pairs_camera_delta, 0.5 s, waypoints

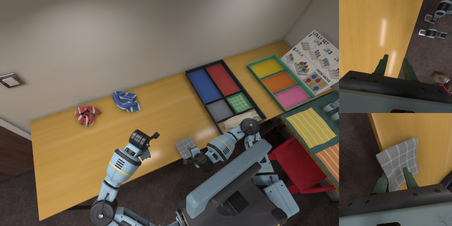R 137 252 1121, -25 -7 97, -31 -94 -15, 42. L -136 212 935, -4 46 88, 40 82 -41, 40. Base. Camera 1943, 4 -46 -89

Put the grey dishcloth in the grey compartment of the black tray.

R: position x=+2 y=-1 z=-6 rotation rx=-0.9 ry=+0.3 rz=-0.2 grip=-15 | L: position x=+0 y=-1 z=+0 rotation rx=-0.1 ry=+0.0 rz=-0.1 | base forward=+1 left=+0 turn_left=+0.0
